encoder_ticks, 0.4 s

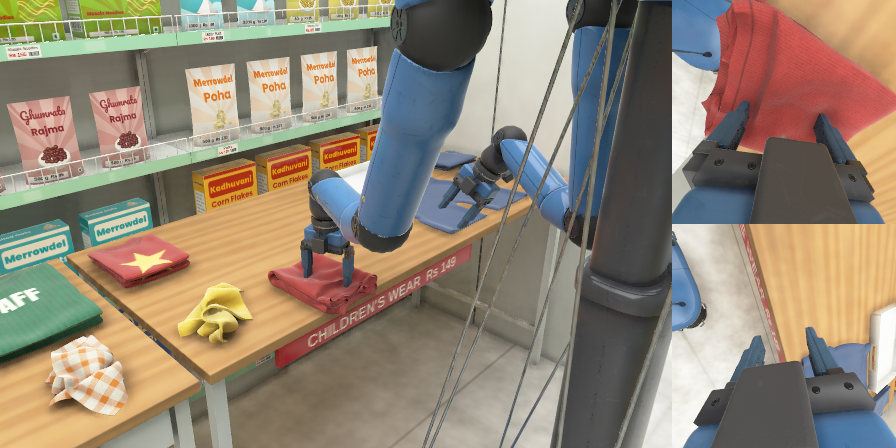R joints 29 -17 126 24 -89 -117, 398 -290 929, 47 20 -86, 88 -3 48, 60. L joints -24 21 69 0 -90 136, 519 20 824, -1 1 -100, 93 37 0, 94. Torso joints 746. Base. Camera -352 775 1454, 68 -61 -40, -67 -74 -1
2380,1857,3479,2318,1037,720,60,1773,2287,2831,2046,1021,3592,94,746,0,0,2048

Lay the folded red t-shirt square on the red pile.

2381,1858,3478,2319,1036,718,60,1772,2343,2743,2045,1058,3588,94,746,-23,6,2056
